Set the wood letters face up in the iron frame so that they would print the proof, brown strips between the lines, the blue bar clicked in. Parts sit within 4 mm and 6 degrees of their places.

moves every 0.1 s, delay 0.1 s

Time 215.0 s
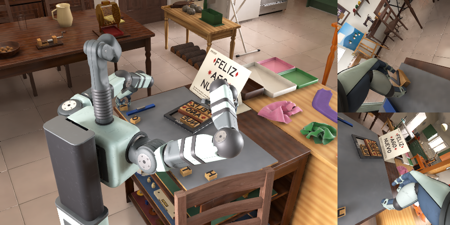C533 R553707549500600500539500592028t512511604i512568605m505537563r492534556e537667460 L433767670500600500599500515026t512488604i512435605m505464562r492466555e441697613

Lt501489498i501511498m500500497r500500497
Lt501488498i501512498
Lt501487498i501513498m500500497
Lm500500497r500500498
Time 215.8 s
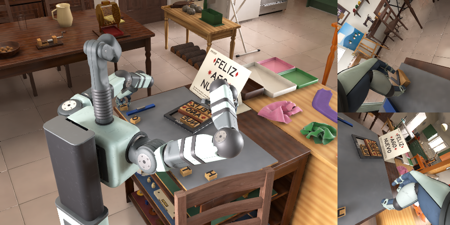C533 R553707549500600500539500592028t512511604i512568605m505537563r492534556e537667460 L433767670500600500599500515023t513486604i512437605m505464556r492466550e441696613

L498490499
L498479500
L501476499500502500500m500499499r500499498
L504479497500505500500
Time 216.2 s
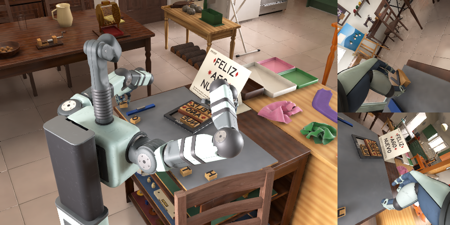C533 R553707549500600500539500592028t512511604i512568605m505537563r492534556e537667460 L433762671500600500599500514023t513486604i512437605m505464554r492465549e441694613

L508483495500510500500
L513485493500515500500
L519488491500521500500
L525491490500526500500
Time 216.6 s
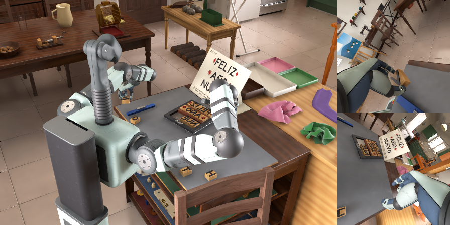C533 R553707549500600500539500592028t512511604i512568605m505537563r492534556e537667460 L438755669500600500600500497024t513486604i512437605m505463553r492464547e442685610

L530494488500531500500
L535497486500536500500
L539498486500539499500
L540499487500539499500
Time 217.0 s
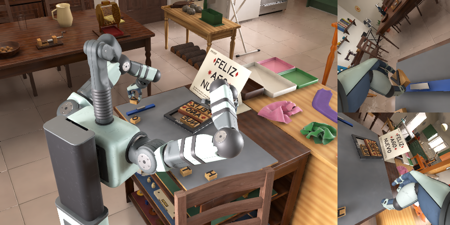C533 R553707549500600500539500592028t512511604i512568605m505537563r492534556e537667460 L452753663499600500587501451024t513486604i512437605m505463553r492464547e441673604

L541500487500539500500
L542500487500539500500
L542500487500539499500
L541499487500540499500
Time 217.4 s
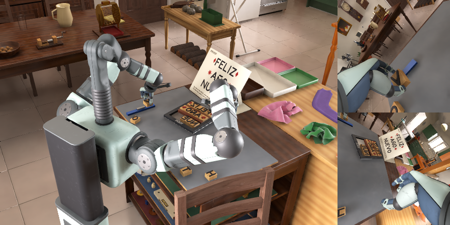C533 R553707549500600500539500592028t512511604i512568605m505537563r492534556e537667460 L470753658499600500546501411024t513486604i512437605m505463553r492464547e442665597

L540498486500539499500
L540497485500539500500
L539497485500539500500
L539499486500539499500
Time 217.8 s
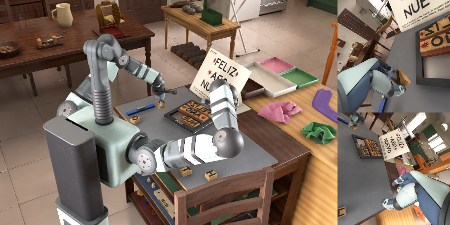C533 R553707549500600500539500592028t512511604i512568605m505537563r492534556e537667460 L488753652499600500490500401024t513486604i512437605m505463553r492464547e441661594

L536500487500536499500
L533502489500531500500
L527502491499525500500
L520503493499521499500t500487498r500499500
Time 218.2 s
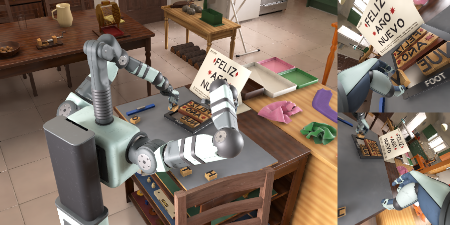C533 R553707549500600500539500592028t512511604i512568605m505537563r492534556e537667460 L504753646499600501443500418024t513486604i512437605m505463553r492464547e441661595

L513502496500514499500
L507503498500509499500
L503504499
L499505500
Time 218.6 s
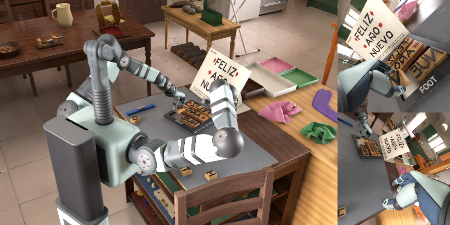C533 R553707549500600500539500592028t512511604i512568605m505537563r492534556e537667460 L509754645500600500429500430024t512486604i512437605m505463553r491463547e441664597

L498506499500500500500
L497506499
L498504500
L499502500
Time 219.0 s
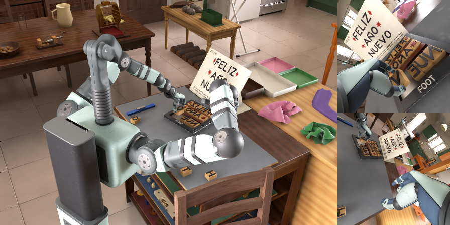C533 R553707549500600500539500592028t512511604i512568605m505537563r492534556e537667460 L509757644500600500428500431024t512486604i512437605m505463553r491463547e442665598

L499501500
hold
L499500500
hold
hold
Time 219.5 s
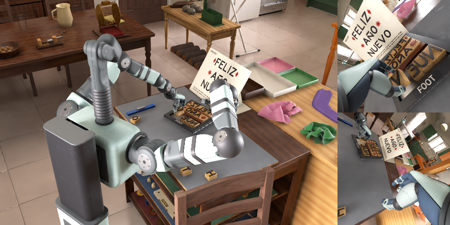C533 R553707549500600500539500592028t512511604i512568605m505537563r492534556e537667460 L509758645500600500428500430024t512486604i512437605m505463553r491463547e442666598

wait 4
L499499500
hold
hold
L499507500500499501500
L500515500501499501500
L500516500
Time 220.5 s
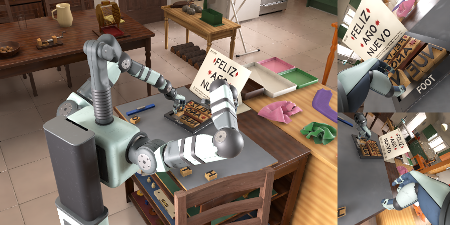C533 R553707549500600500539500592028t512511604i512568605m505537563r492534556e537667460 L509760645499600500429499430024t512486604i512437605m505463553r491463547e443667598

L500512499
L502507496
L504503494
L503502496
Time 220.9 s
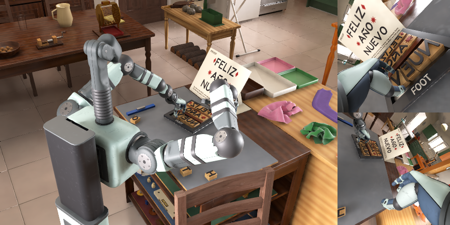C533 R553707549500600500539500592028t512511604i512568605m505537563r492534556e537667460 L511765644499600501429500430024t512486604i512437605m505463553r491463547e445671599

L500503499
L499503500
hold
hold
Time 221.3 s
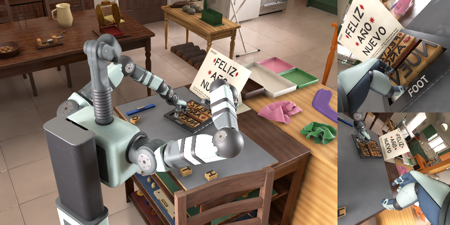C533 R553707549500600500539500592028t512511604i512568605m505537563r492534556e537667460 L511766643499600501429500430024t511486604i512437605m505463553r491463547e446672599

Lt501490499i501510499
Lt500497500i500503500
Lt500501500i500499500
hold
L498500499t500501500i500499500
Lt500501500
L498499499t500503500i500499500
L499494499
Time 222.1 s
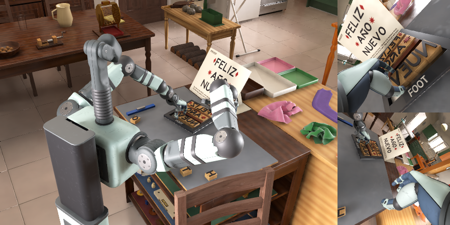C533 R553707549500600500539500592028t512511604i512568605m505537563r492534556e537667460 L511766643499600501429500430026t511487604i512434605m505463553r491463547e446672598

L499488499t500504500
L499483499
L498482499t501501500i500498500m500501504r500501504
L492479500500499500500m500500505
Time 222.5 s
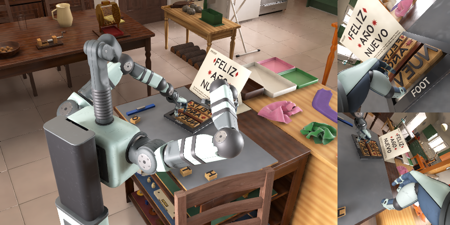C533 R553707549500600500539500592028t512511604i512568605m505537563r492534556e537667460 L512761643499600501429500430029t511490604i512433605m505463553r492463547e445669597

L481478500500498500500m500500505r500501504
L465482498500497500500t501501500i501498500m500500505r500501504
L450488496500497500500m500500504r500501504
L439494495500496500500t500502500i500498500m500500503r500501503
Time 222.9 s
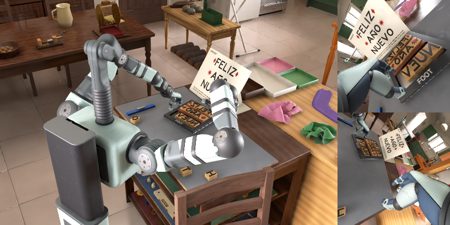C533 R553707549500600500539500592028t512511604i512568605m505537563r492534556e537667460 L501753643499600501431500428030t512490604i513431605m505463560r492465553e439661596

L433498495499496499500t500501500i500499500r500501502
L431500495499496499500t500502500i500498500
L432501496499496500500
L437502495499496500500t500503500i500497500
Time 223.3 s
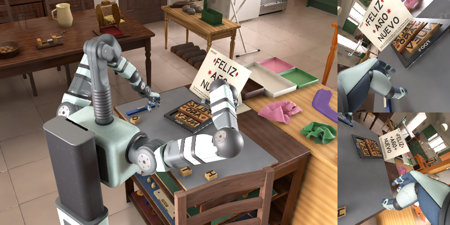C533 R553707549500600500539500592028t512511604i512568605m505537563r492534556e537667460 L477753641500600501435501424033t512492604i513429605m505463562r492466555e422650597

R499499500 L444504495500496500500i500498500
L458508496500497500500
L474513499500498501500
L488515500
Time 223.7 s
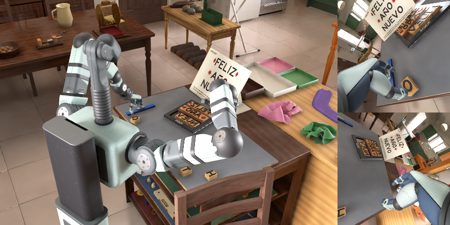C533 R553707549500600500539500592028t512511604i512568605m505537563r492534556e537667460 L453755639500600500439501420036t512494604i513427605m505463562r492466555e408646599

L497513500
L500508500
hold
hold
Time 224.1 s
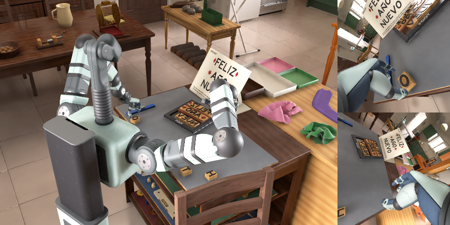C533 R553707549500600500539500592028t512511604i512568605m505537563r492534556e537667461 L451760640500600500440500420037t512494604i513427605m505463562r492466555e408649602

hold
hold
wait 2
L500509499500500499500
L500517499
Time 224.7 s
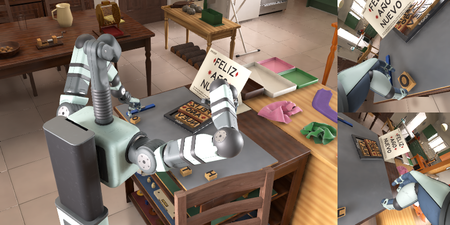C533 R553707549500600500539500592028t512511604i512568605m505537563r492534556e537667460 L451760640500600500440500420037t512494604i513427605m505463562r492466555e408649602

L500519499
L500514499
L499507499
hold
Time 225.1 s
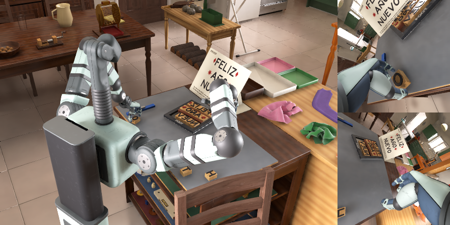C533 R553707549500600500539500592028t512511604i512568605m505537563r492534556e537667460 L452766639500600500440500420037t512494604i513427605m505463562r492466555e411654607

L499500499
Lt500497500i500501500
Lt500493500i500505500
Lt500490500i500508500
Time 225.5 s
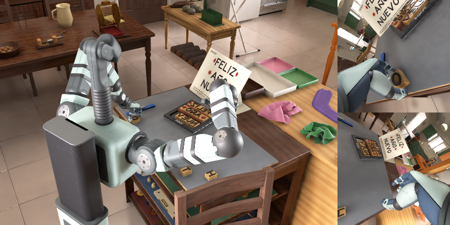C533 R553707549500600500539500592028t512511604i512568605m505537563r492534556e537667460 L452768639500600500440501420036t512494604i513427605m505463562r492466555e411655607

Lt501494500i500510500
Li500505500
Lt500501500i500501500
Lt500495499i501504499r500500499
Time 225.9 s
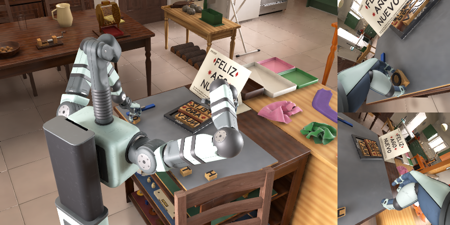C533 R553707549500600500539500592028t512511604i512568605m505537563r492534556e537667460 L452768639500600500440500420025t513487604i513435606m505463562r492466555e411655607

Lt500489499i501509499m500500497r500500497
Lt500487498i501512498
hold
Lt501487498i501514498m500500497r500500498
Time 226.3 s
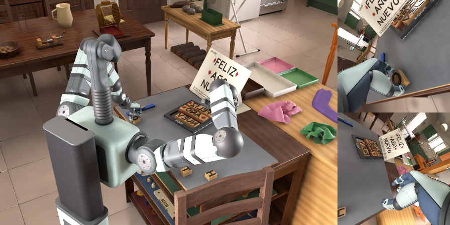C533 R553707549500600500539500592028t512511604i512568605m505537563r492534556e537667460 L452768639500600500440500420023t512486604i513436605m505463560r492466553e411655607

Lr500500498
Lm500500497r500500498
L499497500
L498488500m500500498r500500498
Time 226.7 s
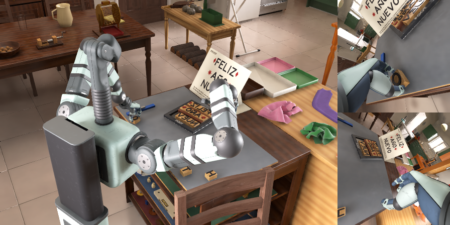C533 R553707549500600500539500592028t512511604i512568605m505537563r492534556e537667460 L452768639500600500440500420023t512486604i513436606m505463557r492466551e411655607

L498477501
L504469502m500500498r500499498
L513468503500501500500
L529476506500503500500
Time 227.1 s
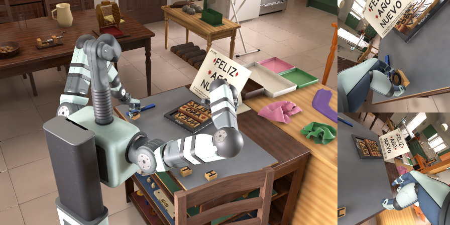C533 R553707549500600500539500592028t512511604i512568605m505537563r492534556e537667460 L452761640500600500440501420023t512486604i513436606m505463555r492466549e408649602

L544486509500504500500m500499499r500499499
L553495511499504500500
L557499512500505500500
L556500513500505500500
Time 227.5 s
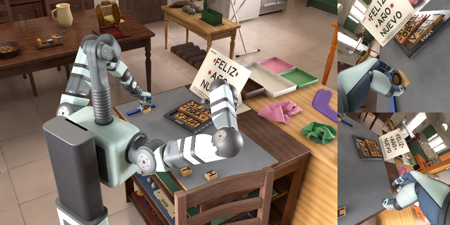C533 R553707549500600500539500592028t512511604i512568605m505537563r492534556e537667461 L469753643500600500436500423024t512486604i513436606m505462553r492465548e417649599

L554499513500505500500
L550501512500505499500
L545503511501504499500
L533505508501503499500
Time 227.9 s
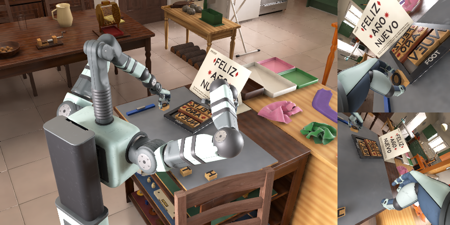C533 R553707549500600500539500592028t512511604i512568605m505537563r492534556e537667460 L490753648499600499431499428024t512486604i513436606m505462553r492465547e431658600

L521505505
L509505502500501500500
L502505500
L499505499
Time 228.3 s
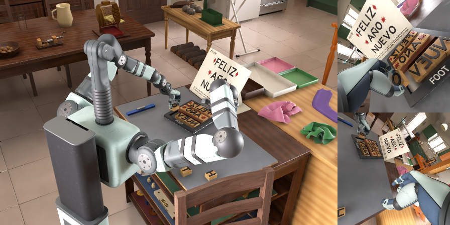C533 R553707549500600500539500592028t512511604i512568605m505537563r492534556e537667460 L504756651500600500428500430024t512486604i513436606m505462553r492465547e438665601

L499505499
L499503499
hold
hold
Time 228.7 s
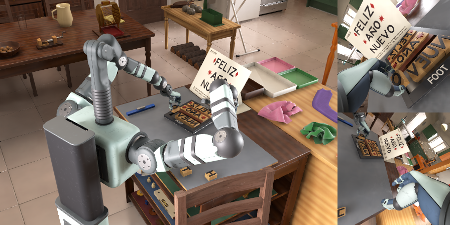C533 R553707549500600500539500592028t512511604i512568605m505537563r492534556e537667460 L504758651500600500428500430024t512486604i513436606m505462553r492465547e439666602

hold
hold
L501507498507500505500
L504513496512501510500
L505512495509501508500
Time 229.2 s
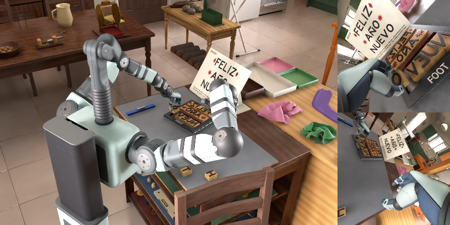C533 R553707549500600500539500592028t512511604i512568605m505537563r492534556e537667460 L504760650495600506428501431024t512486604i513436606m505462553r492465547e440667600

L502506497504500503500
L499502498
L499501498
L499502499497500497500
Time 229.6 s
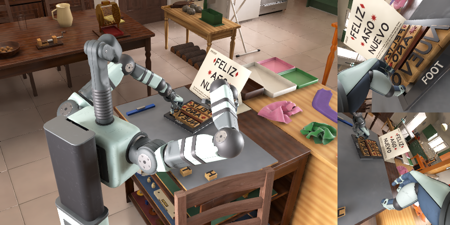C533 R553707549500600500539500592028t512511604i512568605m505537563r492534556e537667460 L505762649490599512428501431024t512486604i513436606m505462553r492465547e446669596

L498505501494500495500
L497508502493500494500
L496509501494500494500
L497505500496500495500
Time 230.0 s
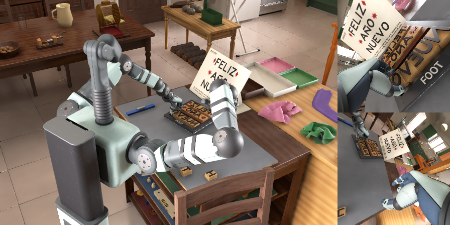C533 R553707549500600500539500592028t512511604i512568605m505537563r492534556e537667460 L505765650495600505428500431024t512486604i512436606m505462553r492465547e444670600

hold
hold
hold
Lt501490499i501510498r500499500
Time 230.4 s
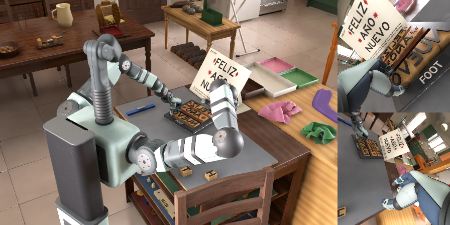C533 R553707549500600500539500592028t512511604i512568605m505537563r492534556e537667460 L505766650500600502428501431024t512485604i512436606m505462553r492465547e442671602

Lt500497500i500503500r500499500
Lt500501500i500499500r500501500
Lr500501500
Lt500502500
L498500500i501500500
L498499500t500504500i500499500
L498493500i500499500
L499486499t500505500
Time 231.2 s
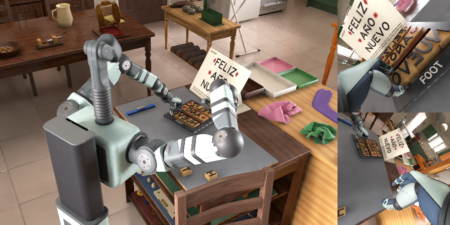C533 R553707549500600500539500592028t512511604i512568605m505537563r492534556e537667460 L505766650500600502428501431026t512486604i513433606m505462553r492465547e442671602

L500483499t500503500m500500501r500500501
L498482500i500498500m500501504r500501504
L490478501500501500500t500501500m500502506r500501505
L478474504500502500500t501501500m500501506r500501505
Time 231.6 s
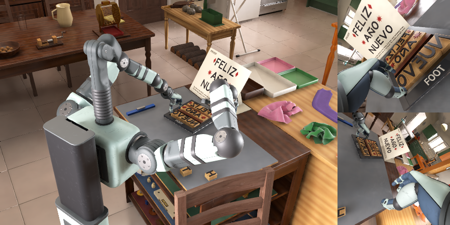C533 R553707549500600500539500592028t512511604i512568605m505537563r492534556e537667460 L505759650500600502428501431030t512490604i512431606m505463555r492466550e440667601

L460481511500504500500t501503500i500497499m500500505r500500504
L444492517499506500500t500502500i500498499r500500503
L437498520499507499500t500505500i500495500m500500502
L435500520499507499500t500501500i500499500
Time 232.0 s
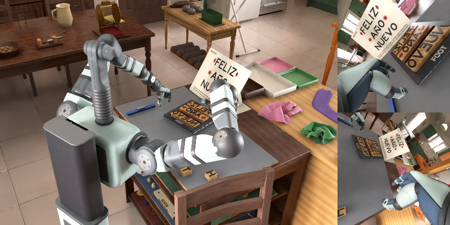C533 R553707549500600500539500592028t512511604i512568605m505537563r492534556e537667460 L487753655500600501423501436033t512492604i512429605m505464561r492466555e428659603

L438500520499507500500t500503500i500497500
L443502519499507500500t500504500i500496500
L456507515500505500500
L471512510500503500500t500503500
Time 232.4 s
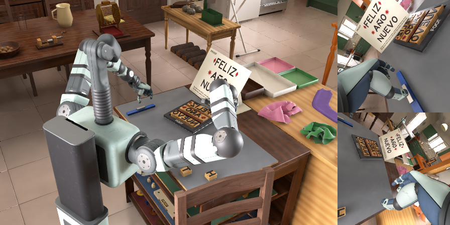C533 R553707549500600500539500592028t512511604i512568605m505537563r492534556e537667460 L462754664500600500417501444040t512496604i512424605m505464562r492466555e410657610

L485513504
L496511500
L500507498
L501502498
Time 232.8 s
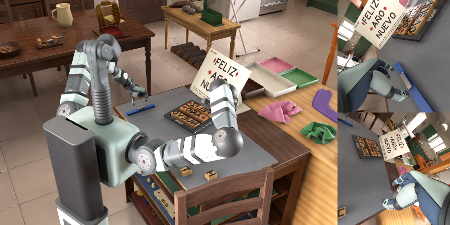C533 R553707549500600500539500592028t512511604i512568605m505537563r492534556e537667460 L457759665500600500416500445042t512499604i512423605m505464562r492466555e405660613

hold
hold
hold
L501509501500502500500
L502518501
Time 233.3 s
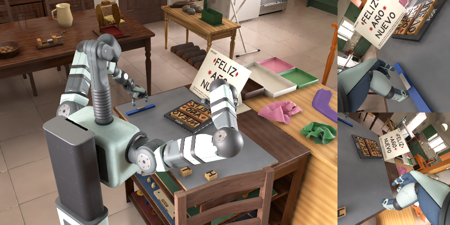C533 R553707549500600500539500592028t512511604i512568605m505537563r492534556e537667460 L457759665500600500416500445042t512499604i512423605m505464562r492466555e406661613

L500519500499501500500
L499513500
L499507499
hold
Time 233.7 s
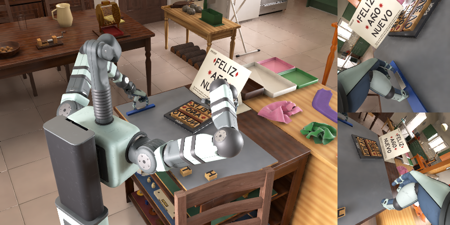C533 R553707549500600500539500592028t512511604i512568605m505537563r492534556e537667460 L458766666500600499415500447042t512499604i512423605m505464562r492466555e407665616

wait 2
L499499500
L499500500
hold
L499501499
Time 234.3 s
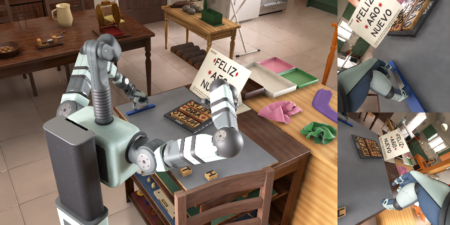C533 R553707549500600500539500592028t512511604i512568605m505537563r492534556e537667460 L458767665500600500415500447042t512499604i512423605m505464562r492466555e408666617

hold
L499501499
Lt500497500i500502500
Lt500494500i500506500
Lt500491500i500509500
Lt500489500i500512500
Lt501494500i501506500
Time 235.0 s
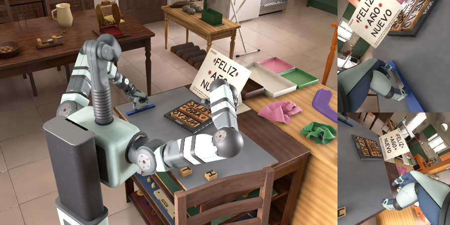C533 R553707549500600500539500592028t512511604i512568605m505537563r492534556e537667460 L458767665500600500415500447035t512494604i512427605m505464562r492466555e408666617

Lt501490500i502510500m500500498r500500498
L499502500t501486499i502513499m500500497
L499500500r500500498
Lt501484498i501514498m500500497r500500498
